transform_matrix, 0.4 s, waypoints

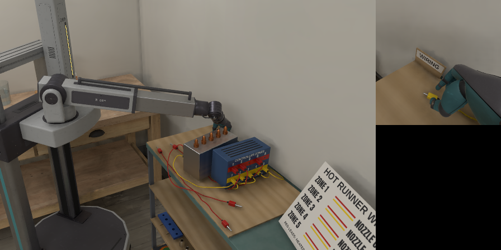R 674 454 898, -28 8 -96, 45 89 -5, 8, tips 15 29 122, 16 66 123, 6 37 87, -9 31 78, -18 32 71. Base. Camera 1206 -1182 1884, -35 80 -48, 92 40 1
matrix: -0.850 0.449 -0.277 0.674 0.444 0.892 0.084 0.454 0.284 -0.052 -0.957 0.898; gripper: 0.008; thumb: 0.015 0.029 0.122; index: 0.016 0.066 0.123; middle: 0.006 0.037 0.087; ring: -0.009 0.031 0.078; little: -0.018 0.032 0.071
base: 0.000 0.000 0.000

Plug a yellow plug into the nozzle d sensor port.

matrix: -0.869 0.406 -0.283 0.674 0.404 0.912 0.070 0.453 0.287 -0.054 -0.956 0.873; thumb: 0.015 0.028 0.122; index: 0.015 0.066 0.123; middle: 0.007 0.036 0.087
